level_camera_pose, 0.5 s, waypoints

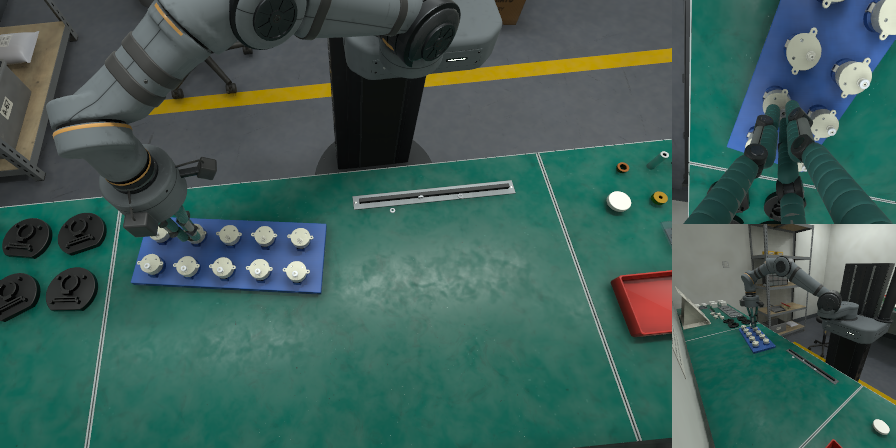R -291 663 292, 0 100 0, 89 0 -45, 9. Base. Camera 1528, -4 91 41, 100 4 0
R427666323500600500589500455009 B500500500

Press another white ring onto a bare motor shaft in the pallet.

R428666323500600500589500455007
